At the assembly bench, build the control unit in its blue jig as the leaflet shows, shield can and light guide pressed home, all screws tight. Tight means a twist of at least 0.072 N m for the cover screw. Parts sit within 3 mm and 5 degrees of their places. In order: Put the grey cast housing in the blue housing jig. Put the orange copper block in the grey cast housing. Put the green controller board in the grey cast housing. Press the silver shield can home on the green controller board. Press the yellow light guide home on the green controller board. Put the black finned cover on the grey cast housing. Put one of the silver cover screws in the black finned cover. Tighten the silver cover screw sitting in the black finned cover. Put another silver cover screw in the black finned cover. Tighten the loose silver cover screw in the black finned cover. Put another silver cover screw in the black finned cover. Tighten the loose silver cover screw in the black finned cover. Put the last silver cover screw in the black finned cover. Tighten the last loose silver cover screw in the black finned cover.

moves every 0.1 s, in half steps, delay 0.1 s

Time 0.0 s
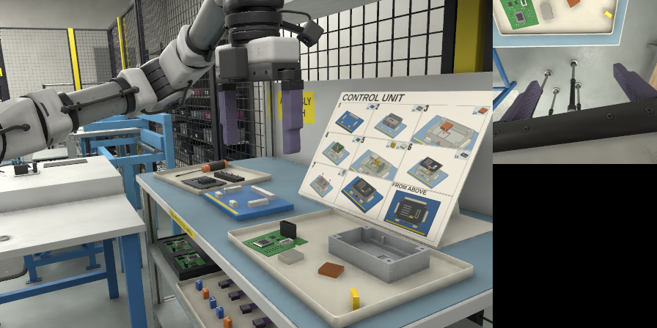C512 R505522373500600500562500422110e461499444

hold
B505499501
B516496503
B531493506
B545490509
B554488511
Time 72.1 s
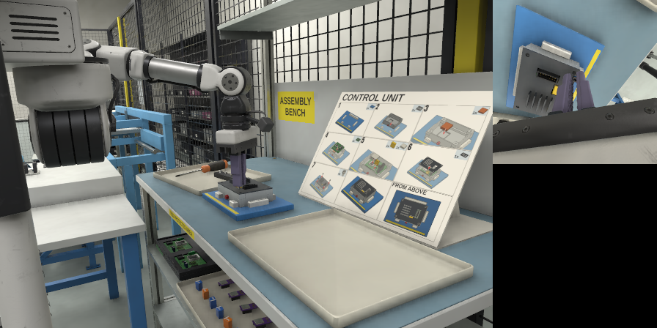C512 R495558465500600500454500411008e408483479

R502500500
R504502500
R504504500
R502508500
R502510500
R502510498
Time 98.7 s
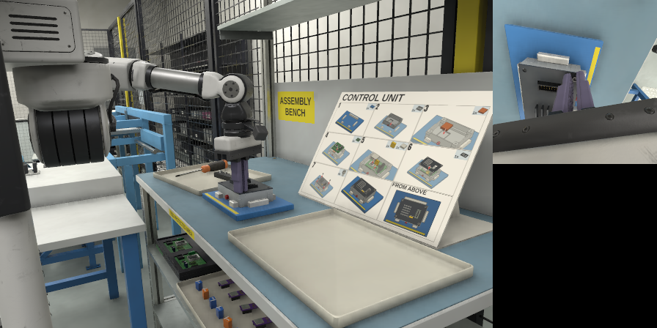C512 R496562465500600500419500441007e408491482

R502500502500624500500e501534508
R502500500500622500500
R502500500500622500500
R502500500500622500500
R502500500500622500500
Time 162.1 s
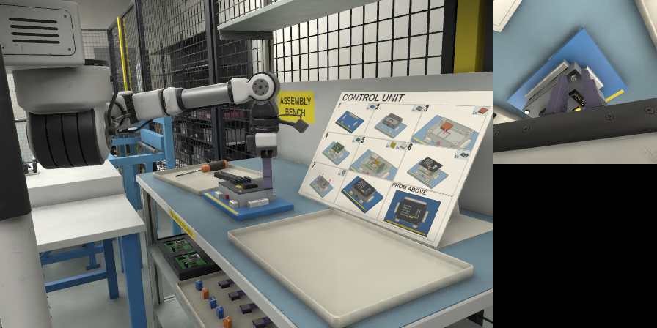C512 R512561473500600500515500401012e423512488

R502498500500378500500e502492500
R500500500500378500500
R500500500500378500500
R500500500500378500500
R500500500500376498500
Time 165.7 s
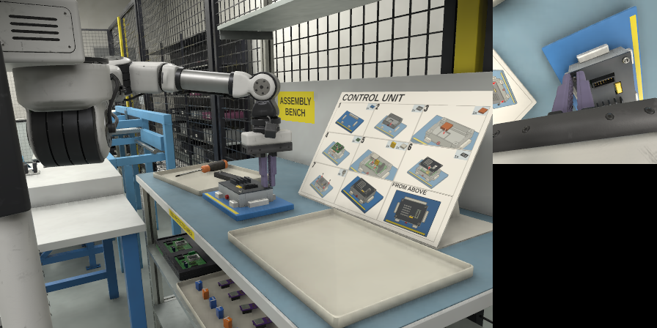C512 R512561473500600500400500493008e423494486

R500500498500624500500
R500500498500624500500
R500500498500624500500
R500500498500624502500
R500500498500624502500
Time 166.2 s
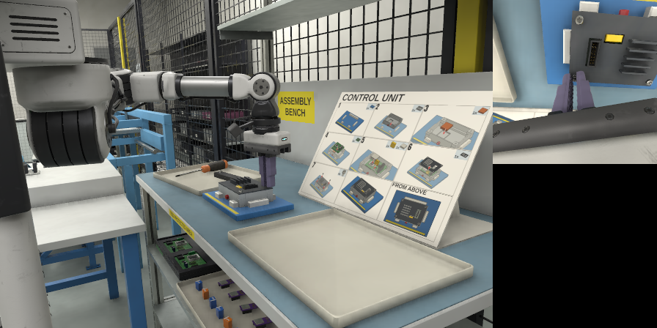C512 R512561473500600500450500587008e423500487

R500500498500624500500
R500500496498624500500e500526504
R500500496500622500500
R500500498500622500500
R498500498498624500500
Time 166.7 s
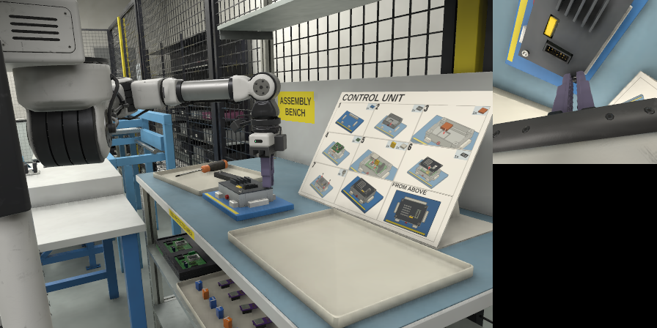C512 R512561473500600501556499583008e423505488

R500500498498624502500
R500500498500624502500
R500500498500624500500
R498500498500624500500
R500500498500624500500e500520502
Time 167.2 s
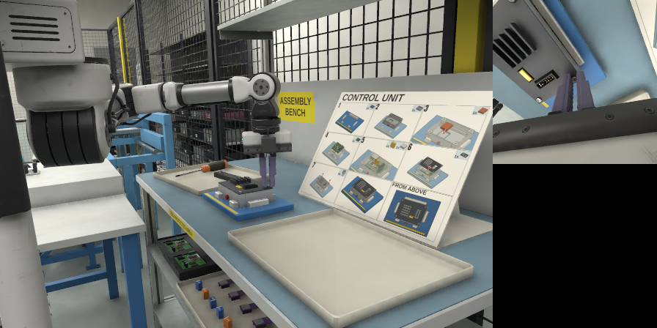C512 R512561473501600501599499485008e423508488

R500498496500624502500
R500500496500624502500
R500500496500624500500
R498500498500622500500
R498500498500616502514e504512500
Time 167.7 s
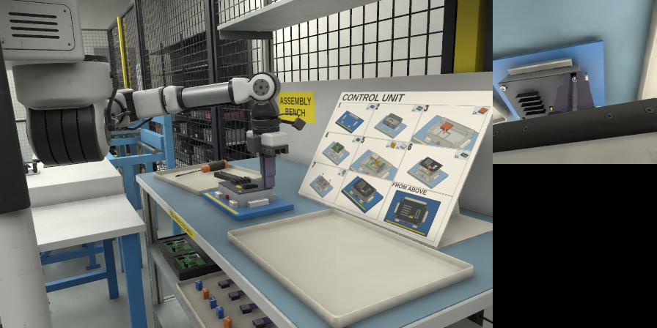C512 R512561473501600500529500404008e423512488

R498500498500580502504
hold
R500498498498464500500
R500498500500408500500
R500500502500382500500
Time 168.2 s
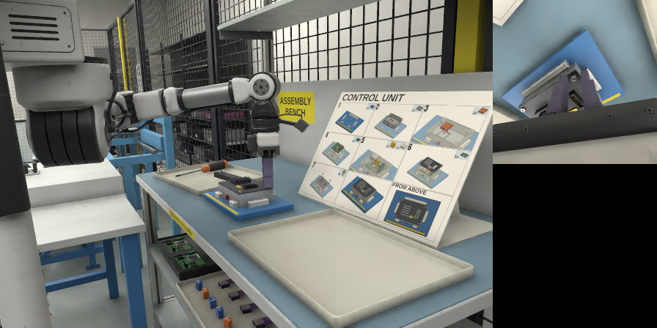C512 R512561473500600500526500403012e424512488

R500500500500378500500
R500500500500378500500
R502500498500378500500e502498500
R502500500500378500500
R500500500500378500500
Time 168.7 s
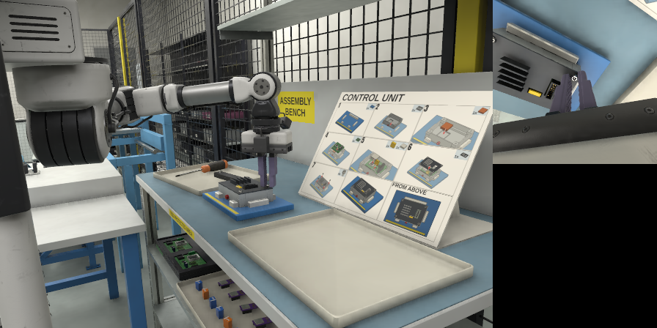C512 R512561473500600500598500481012e424510488

R500500500500378500500
R500500500500376498500
R500500500500376498500
R500500500500378500500
R500500500500378500500
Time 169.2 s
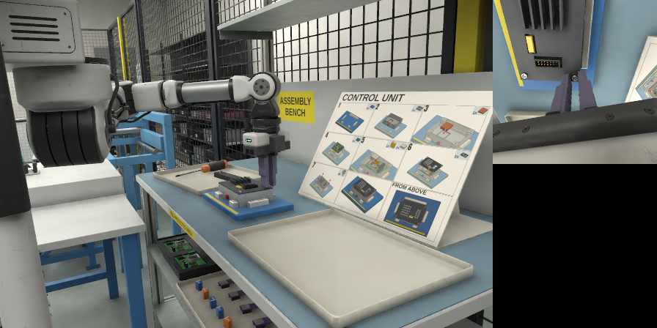C512 R512561473500600501560500580012e423505488

R500500500500378500500
R500498500500378498500
R500500500500378500500e500486498
R500500500500378500500
R500500500500378500500
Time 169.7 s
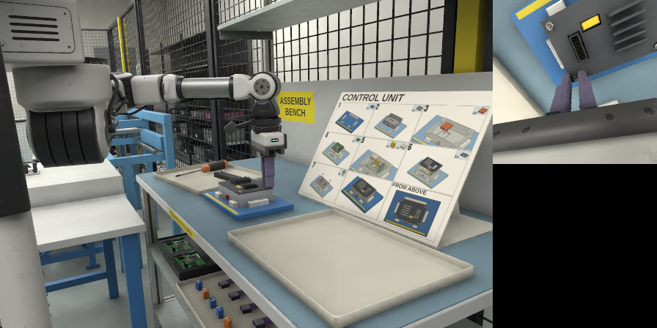C512 R513561473499600500454499589012e423501487

R500500500500378500500
R500500500500376500500
R500500500500376498500e498484496
R500500500500378500500
R500500500500378500500
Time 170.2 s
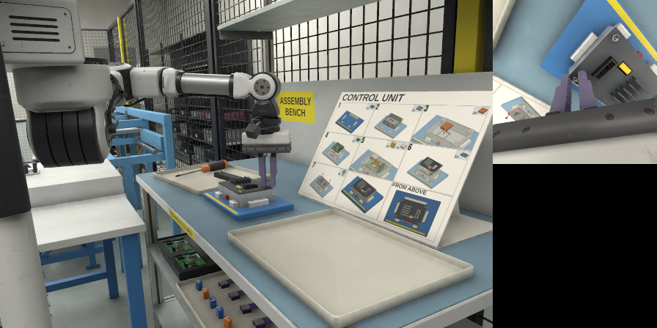C512 R512561473500600500400500496012e423495486

R498500500500378500500
R498500500500378500500
R498500500500384500488e501476494
R500500500500420500500
R502500500500462500500
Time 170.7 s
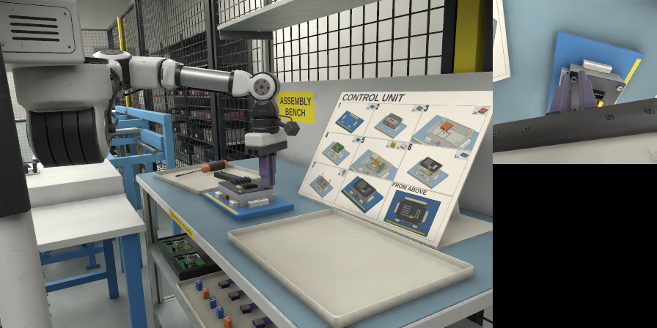C512 R512561473500600500449500414012e424489484

R502500500500488500500
hold
hold
hold
hold
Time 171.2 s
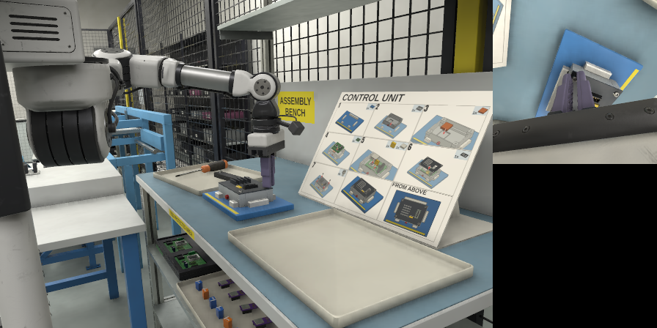C512 R512561473500600500454500411008e424488484

hold
R498500498500550500500
R498500498500600500500
R498500498500622500500
R498502498500624500500
R500500498500624500500e499534508
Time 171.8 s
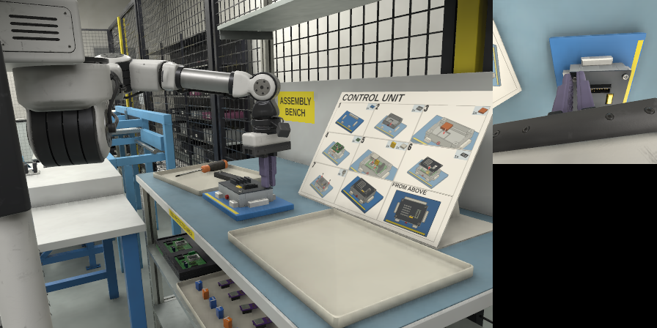C512 R512561473500600500408500460008e423493486

R500500498500624502500
R500500498500624500500
R500500500500624500500
R500500500500624500500
R500500500500624500500
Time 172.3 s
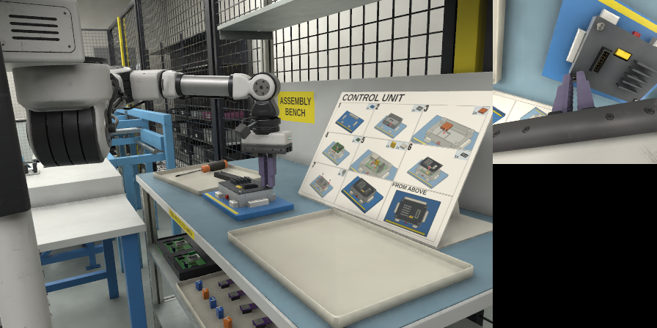C512 R512561473500600500425499566008e423500487

R502500500500622500500
R502500500500622500500e500526504
R502500498500622500500
R502500498500622500500
R502500498500622500500
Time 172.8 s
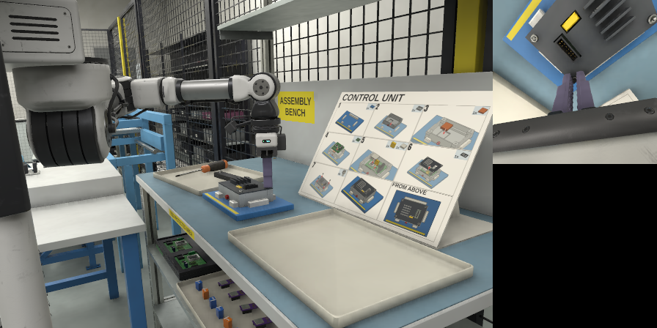C512 R512561473500600501526499596008e423505488

R502500498500624500500
R500498498500624500500
R500498498500622500500
R500498496500622502500
R500500496500622502500e504520502
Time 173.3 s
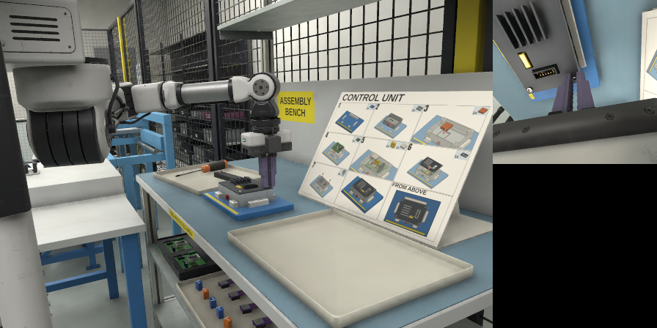C512 R512561473501600501598499518008e423508488

R500500496498622502500
R500500496498624500500
R500500496500624500500
R500500496500622500500
R500500496500622502500
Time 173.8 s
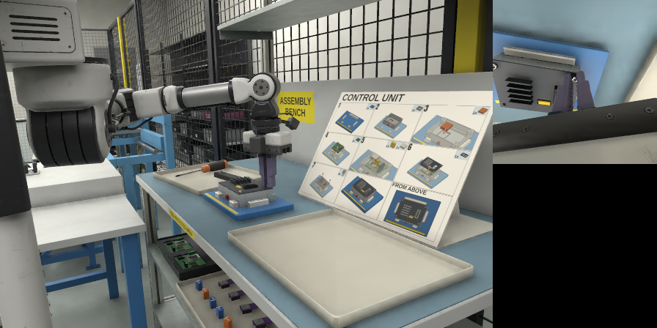C512 R512562473501600501559500419008e423512488

R498500496500616502515
R498500496500580502505
hold
R500500498500464500500
R500500502500408500500e500498500
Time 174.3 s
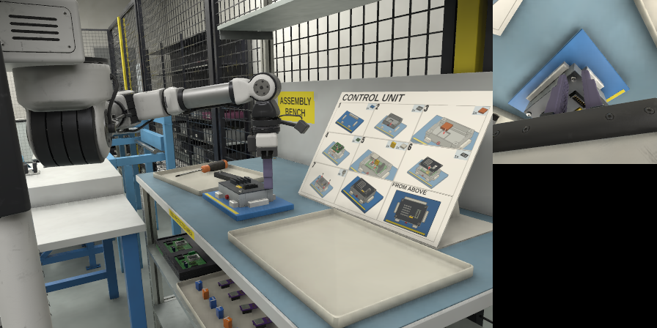C512 R512561473500600500497500400023e424512488

R500500502498382500500
R500500500498376500500
R500500500500376500500
R500500500500378500500
R500500500500378500500e496492500
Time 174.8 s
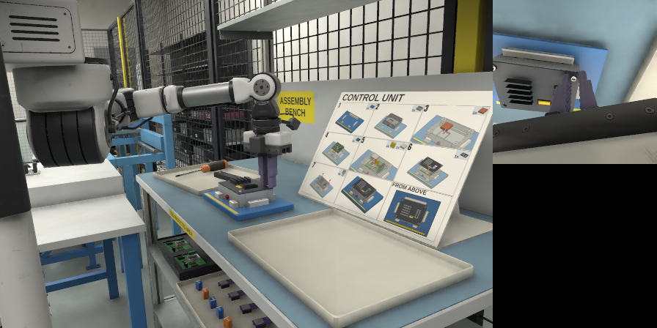C512 R512562473500600500586500450013e424510488

R500500500500378500500
R500500500500378500500
R498500500500378500500
R498500500500376500500e496492500
R500500500500376500500
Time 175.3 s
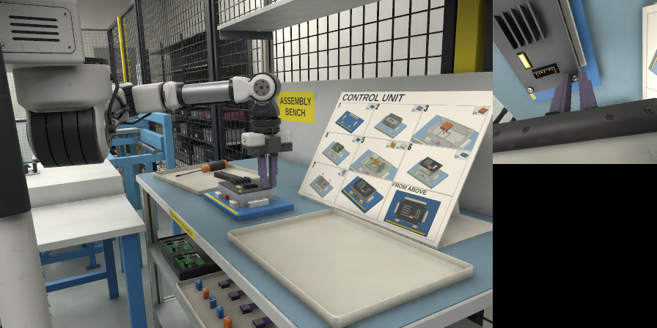C512 R512562473500600500583500556013e423507488

R502502500500378500500
R502502500500378500500
R500500500500378500500
R500498500500378500500
R500498498500378500500
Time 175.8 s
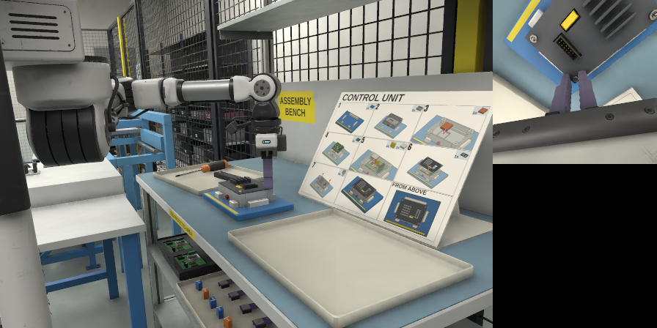C512 R512562473499600500485500599013e423502487

R500498498500378500500
R500498500500378500500
R500500500500378500500e498482496
R500500502500376500500
R500500502500376500500
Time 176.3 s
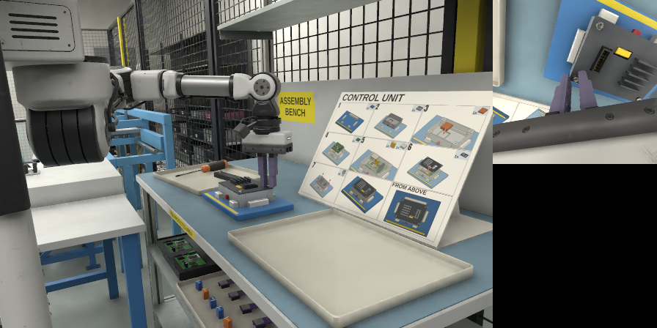C512 R512562472500600499405500530013e423497486

R500498502502378500500e500478496
R498500500500378500500
R500500500500378500500
R500500500500384500487
R502500500500422500500
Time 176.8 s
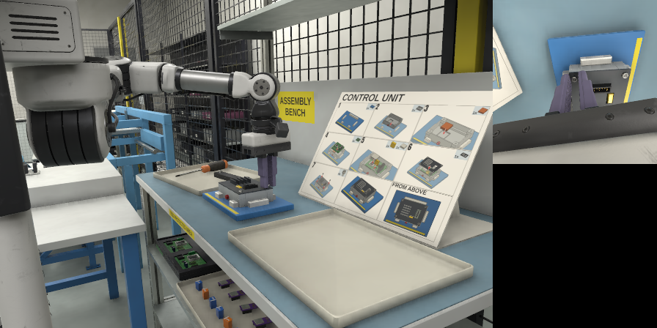C512 R512561473500600500432500427013e424490485

R500500498500462500500
R500500500500486500500
R500500498
hold
hold
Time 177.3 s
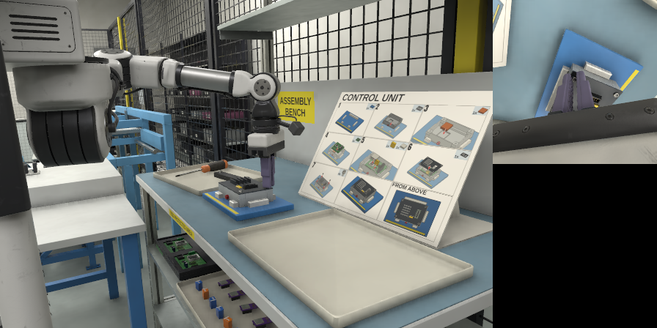C512 R512561473500600500455500411008e424489484

hold
hold
R500500498500552500500
R498500498500602500500
R498500498498622500500e495532508
R498500498498624500500
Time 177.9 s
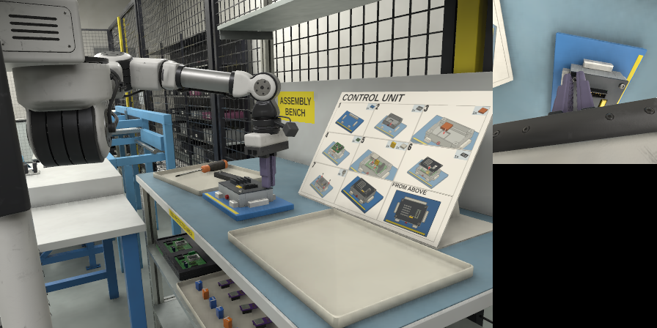C512 R512561473500600500420500441007e423492485

R500500498500624500500
R500502498500624500500
R500502498500624500500e499530506
R500500498500624500500
R502500498500624500500
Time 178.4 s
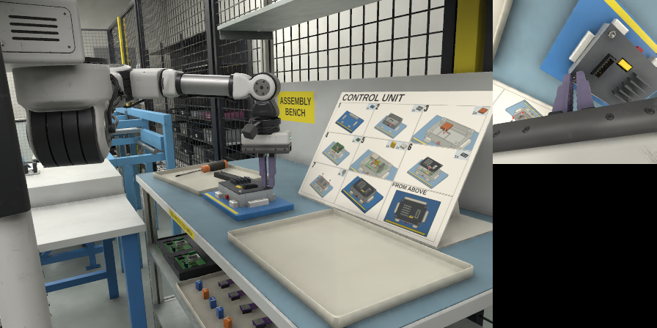C512 R512561473500600500412500547007e423499487

R502502498500624500500
R502502498498624500500
R502502498498624500500
R500502498500624500500
R500502498500624500500e498526504
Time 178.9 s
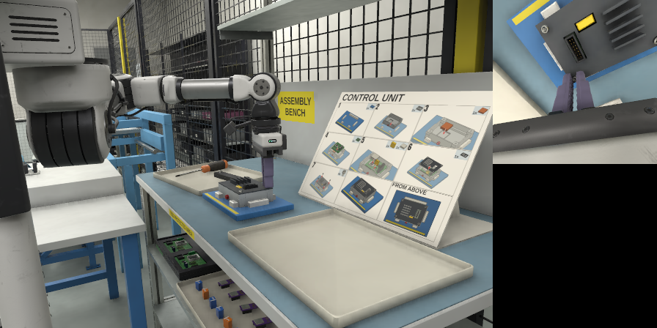C512 R512562473500600501504499600007e423504488

R500502498498624500500
R502502498498624500500
R500502498500624500500
R500502498500624500500
R500500498500624502500
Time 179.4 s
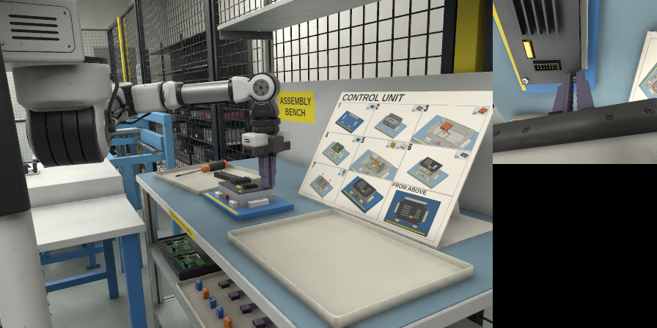C512 R512562473501600501592499540007e423508488

R500500496500624502500
R500500496500624502500
R500500496498624500500e504520500
R498500496498624500500
R498500496500624502500
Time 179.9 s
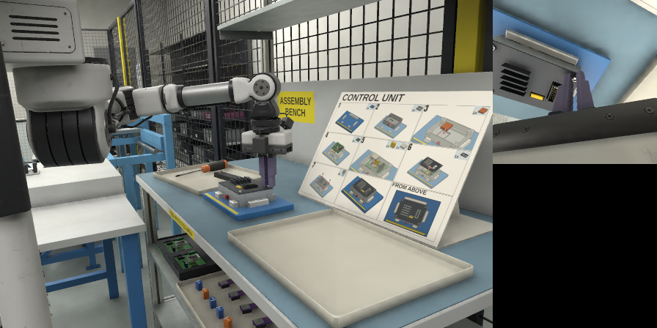C512 R512562473501600500576500435007e423512488

R498500496500624502500
R498502496500616502515
R498502496498580500505
hold
R498500496500466500500
